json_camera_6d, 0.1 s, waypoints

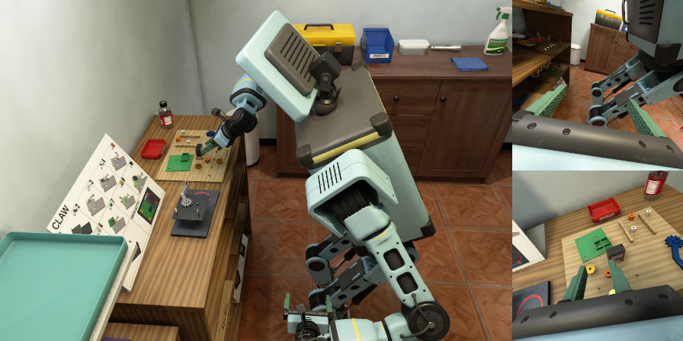R -188 -89 1530, -70 42 58, 25 -62 75, 39. L 157 391 1227, 12 -40 91, 99 3 -12, 110. Base. Camera 1839, -4 -77 -63
{"right": {"position": [-0.188, -0.089, 1.530], "rotation": [-0.667, -0.666, -0.332, 0.247, -0.619, 0.745], "gripper": 0.039}, "left": {"position": [0.157, 0.391, 1.227], "rotation": [-0.024, -0.916, -0.401, 0.993, 0.026, -0.118], "gripper": 0.110}, "base": [0.000, 0.000, 0.000]}

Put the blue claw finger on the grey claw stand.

{"right": {"position": [-0.180, -0.120, 1.578], "rotation": [-0.662, -0.680, -0.316, 0.282, -0.616, 0.735], "gripper": 0.041}, "left": {"position": [0.157, 0.391, 1.227], "rotation": [-0.020, -0.914, -0.404, 0.992, 0.032, -0.119], "gripper": 0.110}, "base": [0.001, 0.000, 0.000]}
